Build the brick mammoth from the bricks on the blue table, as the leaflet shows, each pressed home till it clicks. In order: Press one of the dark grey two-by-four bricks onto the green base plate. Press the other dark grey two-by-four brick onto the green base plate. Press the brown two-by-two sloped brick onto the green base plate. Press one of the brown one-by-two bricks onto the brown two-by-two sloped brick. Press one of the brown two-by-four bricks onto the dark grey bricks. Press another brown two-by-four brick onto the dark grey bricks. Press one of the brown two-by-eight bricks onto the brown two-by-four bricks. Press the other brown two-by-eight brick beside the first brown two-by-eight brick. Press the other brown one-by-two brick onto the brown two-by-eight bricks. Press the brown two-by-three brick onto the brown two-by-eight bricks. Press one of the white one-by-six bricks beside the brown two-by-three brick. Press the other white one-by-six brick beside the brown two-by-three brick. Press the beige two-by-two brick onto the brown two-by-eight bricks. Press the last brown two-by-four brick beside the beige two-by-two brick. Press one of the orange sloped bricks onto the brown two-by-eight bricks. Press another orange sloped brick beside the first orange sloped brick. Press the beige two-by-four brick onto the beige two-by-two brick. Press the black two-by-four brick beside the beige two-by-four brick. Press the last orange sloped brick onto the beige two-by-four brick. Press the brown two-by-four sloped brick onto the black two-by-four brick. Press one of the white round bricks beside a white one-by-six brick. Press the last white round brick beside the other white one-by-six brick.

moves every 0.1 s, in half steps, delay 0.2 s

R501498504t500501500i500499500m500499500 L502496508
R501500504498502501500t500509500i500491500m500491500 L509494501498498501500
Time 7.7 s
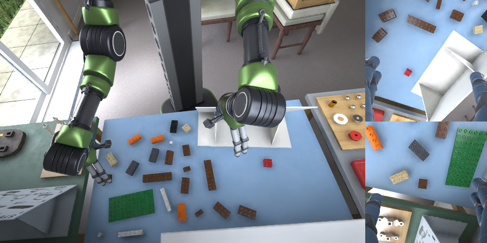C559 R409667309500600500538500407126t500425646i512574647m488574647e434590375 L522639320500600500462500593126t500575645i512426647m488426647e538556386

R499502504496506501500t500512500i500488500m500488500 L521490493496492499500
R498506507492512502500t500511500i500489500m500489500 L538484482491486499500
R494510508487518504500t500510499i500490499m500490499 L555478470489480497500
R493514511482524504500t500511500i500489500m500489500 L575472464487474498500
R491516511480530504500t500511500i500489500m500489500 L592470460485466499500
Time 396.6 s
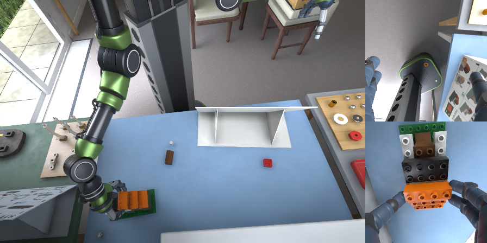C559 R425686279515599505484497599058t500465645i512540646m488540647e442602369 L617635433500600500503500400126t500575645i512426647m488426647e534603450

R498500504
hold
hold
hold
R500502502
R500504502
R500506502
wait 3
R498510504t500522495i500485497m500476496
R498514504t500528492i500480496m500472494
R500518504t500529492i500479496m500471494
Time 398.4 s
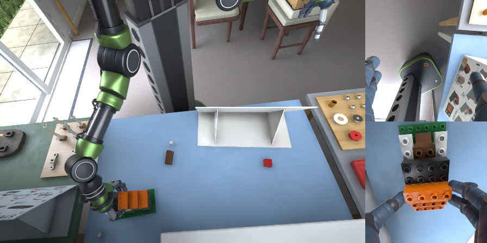C559 R425688279515599505484498599057t500465644i512540646m488539646e442602369 L618635434500600500503500400126t500575645i512426647m488426647e534603450

R502530504
hold
hold
hold
R500522506
R500514506
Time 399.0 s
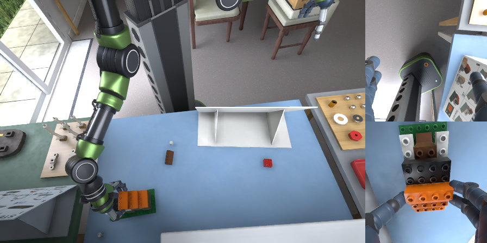C559 R425688278515599505484498599057t500467644i512541646m488541646e441602367 L618636434500600500503500400126t500575645i512426647m488426647e534603450

R500506506
R500500504
R500498504
hold
hold
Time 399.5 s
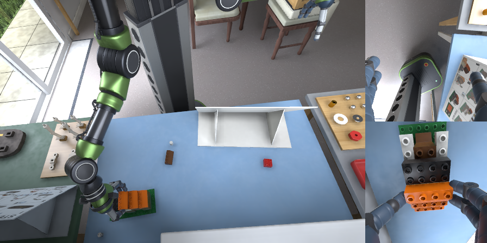C559 R425688278515599506484497599057t500467644i512541646m488540646e442602368 L617635433500600500503500400126t500575645i512426647m488426647e534603450

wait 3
R498500502t500522495i500483498m500479497
Rt500507499i500494500m500493500
Rt500499500i500501500m500501500
Rt500498500i500502500m500502500
Rt500497500i500503500m500503500
Rt500497500i500504500m500504500
Rt500486501i500510500m500510500
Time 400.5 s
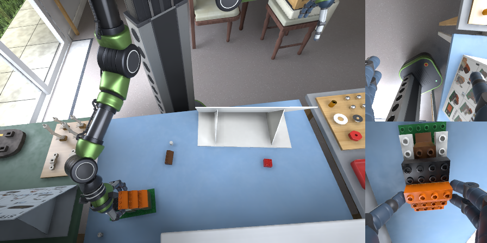C559 R425688279515599505484497599063t500463644i512543646m488543647e442602369 L617635433500600500503500400126t500575645i512426647m488426647e534603450

Ri500506500m500506500
Rt500490501i500503500m500503500
Rt500497500i500499500
hold
hold
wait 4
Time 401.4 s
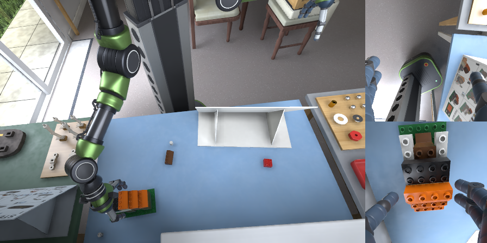C559 R425688279515599505484497599082t500450645i512549647m488549647e442602369 L617635433500600500503500400126t500575645i512426647m488426647e534603450

R500490500
R500482500
R500470500
R500462502500498500500
R505454510500492500500
R511448517500484500500
R517450525500472500500
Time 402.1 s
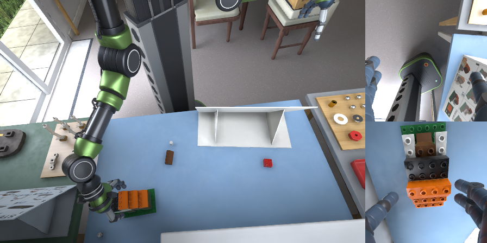C559 R425684278515599505483497599082t500450645i512549647m488549647e442602370 L617635433500600500503500400126t500575645i512426647m488426647e534603450

R524456533500460500500
R526470537500454500500
R526482539498452502500
R526492539498450502500
R526498539498450502500
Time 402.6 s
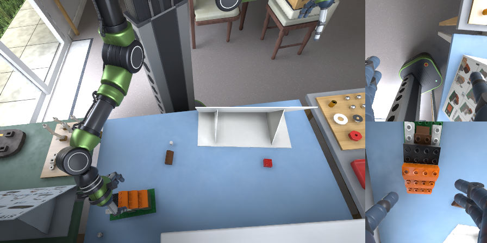C559 R428676282514599507468497595082t500450645i512549647m488549647e444603375 L617635433500600500503500400126t500575645i512426647m488426647e534603450

R528500537498450500500
R528504537498450500500
R526506537498450500500
R526508535498450502500
R524508533498450502500
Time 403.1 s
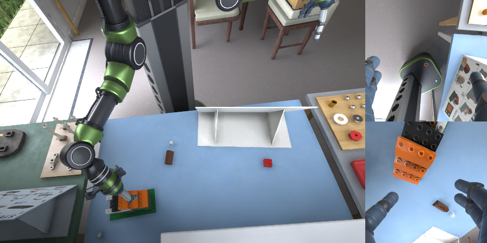C559 R434675290509599510436498577082t500450645i512549647m488549647e446603378 L617635433500600500503500400126t500575645i512426647m488426647e534603450

R524510533498450502500
R524510533496450500500
R526512535496450500500
R524512535496450500500
R520512533498450500500
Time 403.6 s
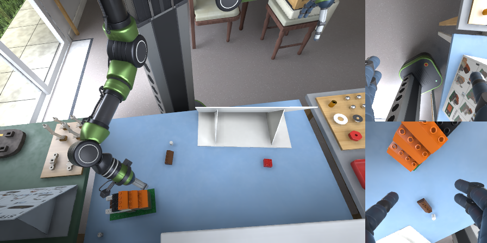C559 R439677297503599510414498551082t500450645i512549647m488549647e447603380 L617635433500600500503500400126t500575645i512426647m488426647e534603450

R520512531498450500500
R520512531498450498500
R522514531498450498500
R522514529498450498500
R522514529496450500500
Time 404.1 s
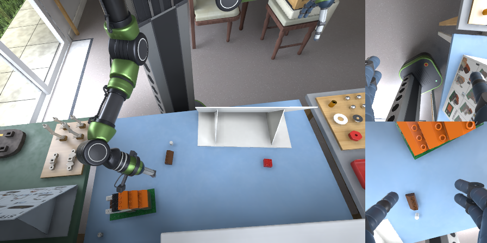C559 R443679302500600509402498522082t500450645i512549647m488549647e447603382 L617635433500600500503500400126t500575645i512426647m488426647e534603450

R523514527496450498500
R522514529498452498500
R522516529498450498500
R520516531498450498500
R520516531498450498500
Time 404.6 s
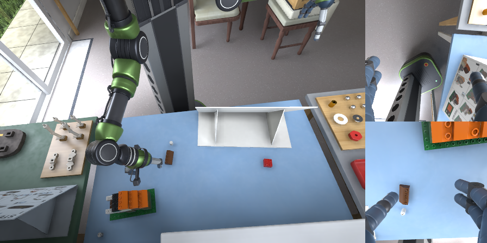C559 R447682308498600506401499488082t500450645i512549647m488549647e448603383 L617635433500600500503500400126t500575645i512426647m488426647e534603450

R520516531498450498500
R520516529498450498500
R522514529498450498500
R522514529498450498500
R522514529498450496500
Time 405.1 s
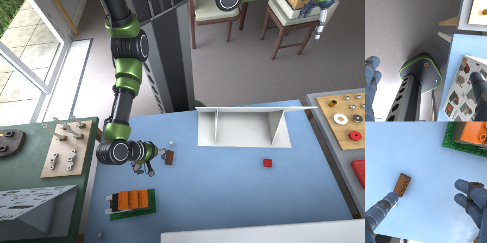C559 R452686314497600503412499452082t500450645i512549647m488549647e448603385 L617635433500600500503500400126t500575645i512426647m488426647e534603450

R520516529498450496500
R520516529498452496500
R520516531498452496500
R520516531500450496500
R520520531500450498500
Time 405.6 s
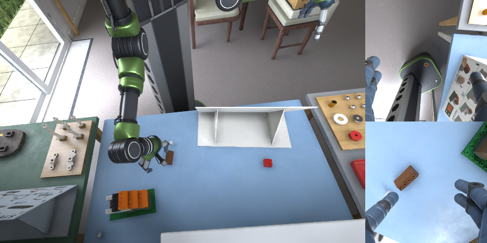C559 R456689319498600501433499426082t500450645i512549647m488549647e448603386 L617635433500600500503500400126t500575645i512426647m488426647e534603450

R520524529500450498500
R520530529500450498500
R520538529500452498500
R519546527500454500500
R517548521500462500500
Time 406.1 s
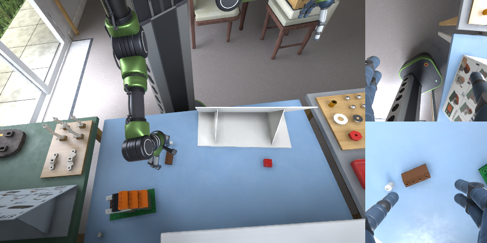C559 R460693325500600500462500408082t500450645i512549647m488549647e447603387 L617635433500600500503500400126t500575645i512426647m488426647e534603450

R513548515500472500500
R509540510500482500500
R504532508
R502520504
hold
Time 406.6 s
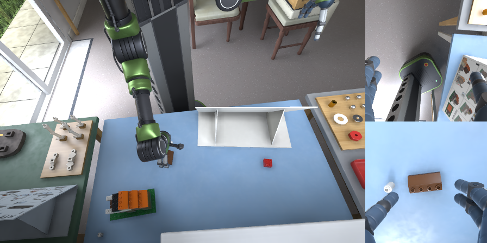C559 R464702329500600500485500401082t500450645i512549647m488549647e448603384 L617635433500600500503500400126t500575645i512426647m488426647e534603450

hold
R498502502
hold
hold
Rt500505500i500496500m500496500
R500504500i500495500
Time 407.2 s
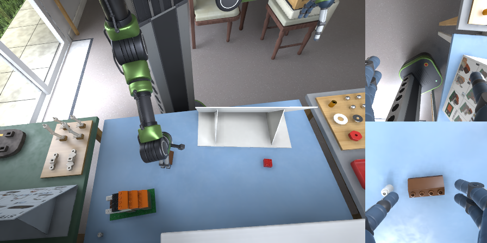C559 R464705329500600500487500401082t500450645i512549647m488549647e448603383 L617635433500600500503500400126t500575645i512426647m488426647e534603450

R500508500m500496500
R498512500500498498500t500504500i500497500
R496512500t500508500i500494500m500494500
R496512500t500499500i500499500m500499500
R496512500t500498500
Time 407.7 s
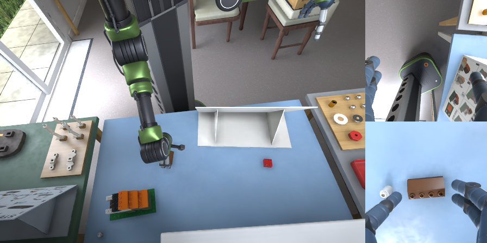C559 R464706329500600500487500401073t500455645i512545646m488545647e448603382 L617635433500600500503500400126t500575645i512426647m488426647e534603450

R498512500t500496500i500502500m500501500
R498512500
R498514500
R498514500
R498516502
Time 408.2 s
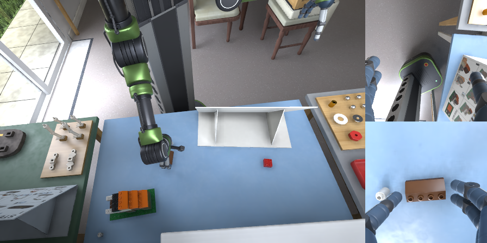C559 R464709329500600500488500401071t500455645i512543647m488544647e448603380 L617635433500600500503500400126t500575645i512426647m488426647e534603450

R498514502
R498514502
R498512500
R498510502
hold
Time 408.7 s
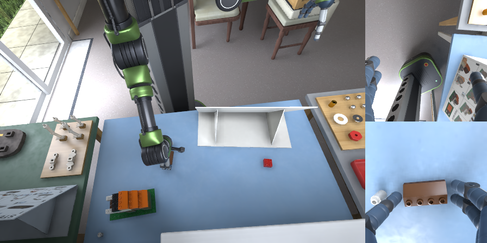C559 R463712329500600500488500401071t500455645i512544646m488544647e449603378 L617635433500600500503500400126t500575645i512426647m488426647e534603450

hold
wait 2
Rt500505500i500495500m500495500
hold
Rt500505500i500495500
Rt500505500i500495500m500495500
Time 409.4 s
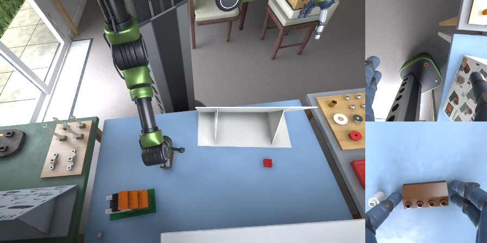C559 R463713329500600500488500401071t500455645i512543646m488544647e449603377 L617635433500600500503500400126t500575645i512426647m488426647e534603450

Rt500505500i500495500m500495500
Rt500500501i500499500m500495500
Rt500503500i500498500m500498500
Rt500509499i500494499m500495499
Rt500514498i500491499m500492499
Rt500513498i500490499m500491499
Rt500513498i500489499m500489499
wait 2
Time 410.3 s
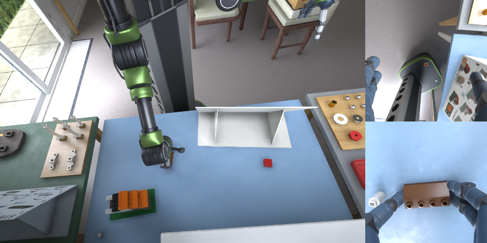C559 R463713329500600500488500401059t500462645i512538647m488538647e449603377 L617635433500600500503500400126t500575645i512426647m488426647e534603450

R498490500
R498482498
R498468498
R498456500
R498444502500502500500
R496432502500504500500
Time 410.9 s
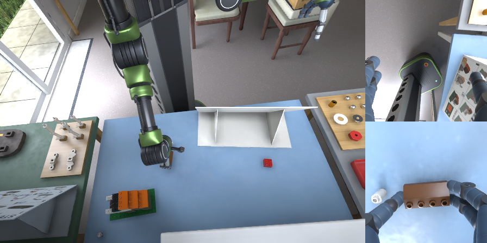C559 R463711328500600500488500401059t500462645i512538647m488538647e449603379 L617635433500600500503500400126t500575645i512426647m488426647e534603450

R490424497500514500500
R482420491500528500500
R473430485500538500500
R471444481500546500500
R469458478500548500500
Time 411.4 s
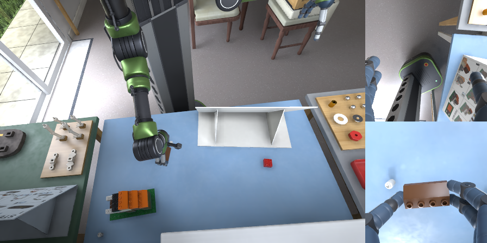C559 R462696327500600500479500402059t500462645i512538647m488538647e447603387 L617635433500600500503500400126t500575645i512426647m488426647e534603450

R471468477500550500500
R471476477500550500500
R473478479500552500500
R473480479500552500500
R471482479500550500500
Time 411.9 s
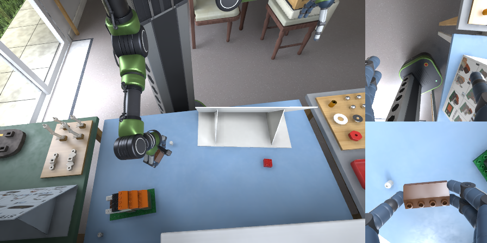C559 R456689323500600500448500414059t500462645i512538647m488538647e448603389 L617635433500600500503500400126t500575645i512426647m488426647e534603450

R471482477500550500500
R469482476500550500500
R469482476500550500500
R469482478498552500500
R471482479498552500500
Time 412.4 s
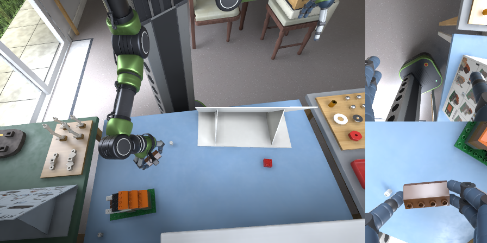C559 R451686319500600500425500434059t500462645i512538647m488538647e448603389 L617635433500600500503500400126t500575645i512426647m488426647e534603450

R471482479500550500500
R471482479500550500500
R471484479500550500500
R471482479500550500500
R469482480500552500500
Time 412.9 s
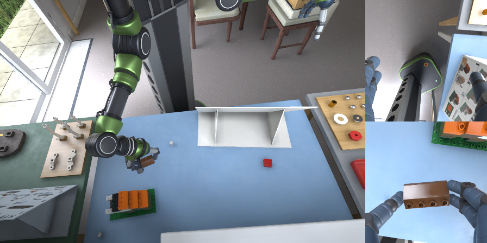C559 R445682314500600500405500467059t500462645i512538647m488538647e449603389 L617635433500600500503500400126t500575645i512426647m488426647e534603450

R469482480498552500500
R469482480498550500500
R469482480500550502500
R469482478500550500500
R471484476500552500500
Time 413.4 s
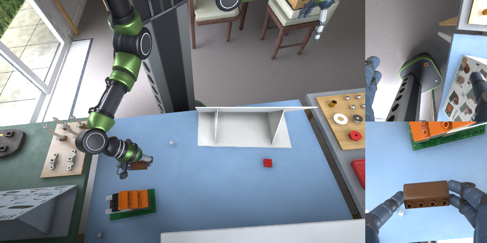C559 R440679310500600500400500498059t500462645i512538647m488538647e450603389 L617635433500600500503500400126t500575645i512426647m488426647e534603450

R471486476500550500500
R473486473498550500500
R473486473498550500500
R472488469498550500500
R472490467500552500500
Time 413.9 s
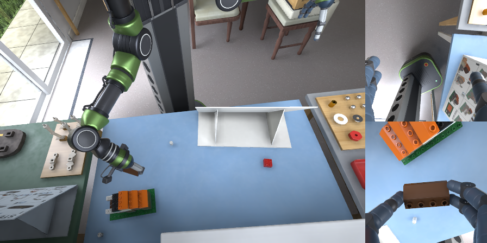C559 R434676305500600500405500532059t500462645i512538647m488538647e450603389 L617635433500600500503500400126t500575645i512426647m488426647e534603450

R470490464500552500500
R470492462500552500500
R470494458498550500500
R472496457498550500500
R472498457498550502500
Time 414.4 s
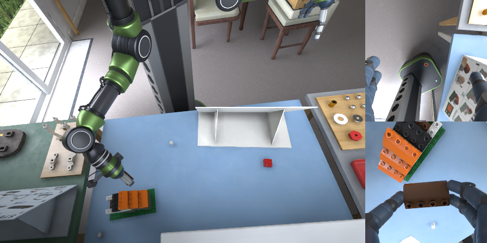C559 R429674298500600500422500563059t500462645i512538647m488538647e449603387 L617635433500600500503500400126t500575645i512426647m488426647e534603450

R470500458500550502500
R470500454500550500500
R471500451498550500500
R471504451498550500500
R472510453498550500500
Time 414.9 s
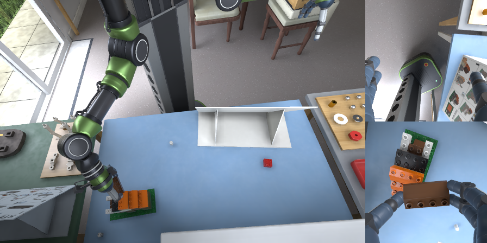C559 R423674289500600500448500585059t500462645i512538647m488538647e447603383 L617635433500600500503500400126t500575645i512426647m488426647e534603450

R474522461500546500500
R478532467498538500500
R485538477500528500500
R489536485498518502500
R494532492
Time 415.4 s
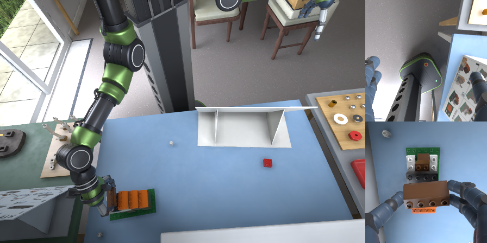C559 R418677281500600500478500598059t500462645i512538647m488538647e445603376 L617635433500600500503500400126t500575645i512426647m488426647e534603450

R496528498
R498518500500502500500
hold
hold
hold
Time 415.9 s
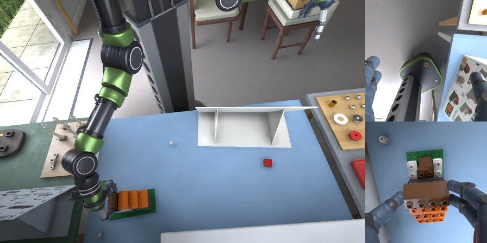C559 R417684278500600500486500599059t500462645i512538647m488538647e444603373 L617635433500600500503500400126t500575645i512426647m488426647e534603450

hold
R500500502
R504504502
R506506502
hold
R502504504
R502504504
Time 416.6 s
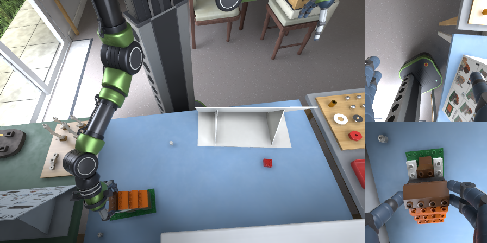C559 R417685278500600500486500599059t500462645i512538647m488538647e443602373 L617635433500600500503500400126t500575645i512426647m488426647e534603450

hold
R500504504
hold
R500504504
R500504502
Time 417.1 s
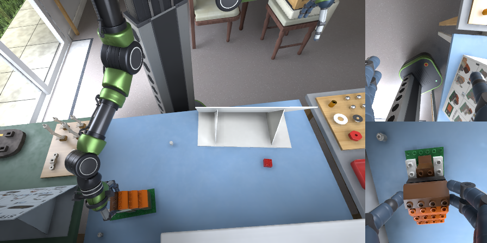C559 R418686278500600500486500599059t500462645i512538647m488538647e444602373 L617635433500600500503500400126t500575645i512426647m488426647e534603450

R500504502
hold
hold
hold
R498502500
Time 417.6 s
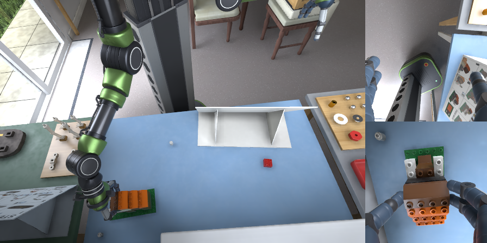C559 R418687279500600500486500599059t500462645i512538647m488538647e444602373 L617635433500600500503500400126t500575645i512426647m488426647e534603450

hold
R498504500
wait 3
R500508500t500520495i500483497m500484497
R498512500t500529491i500476495m500476495
R498514500t500530491i500475494
R498518502m500475494
R498520502t500528492i500474494
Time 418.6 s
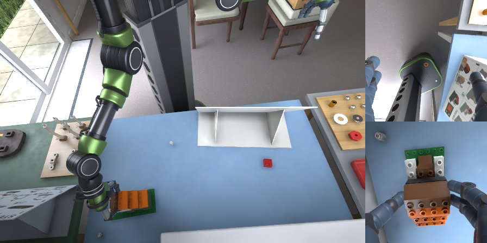C559 R418687278500600500486500599057t500464645i512538646m488538647e443602372 L617635434500600500503500400126t500575645i512426647m488426647e534603450

R498524502
R500528502i500475495m500475495
R500530504
hold
R500526504
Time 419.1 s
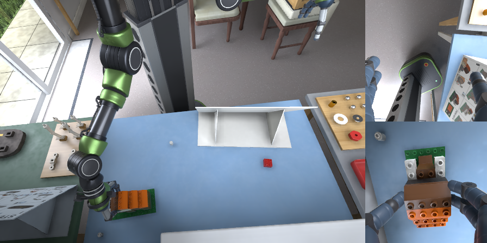C559 R418688278500600500486500599057t500464644i512538646m488538646e443602371 L618635434500600500503500400126t500575645i512426647m488426647e534603450

hold
R500524504
R498518504
R498510504
R498506504
R498500504
R500500504500500500500
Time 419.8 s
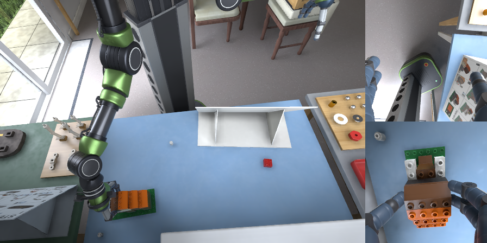C559 R418688278499600500486500599057t500464644i512539646m488539646e443602371 L618636434500600500503500400126t500575645i512426647m488426647e534603450

hold
hold
hold
Rt500522495i500481497m500481497
Rt500508499i500493500m500494500
Rt500499500i500501500m500501500
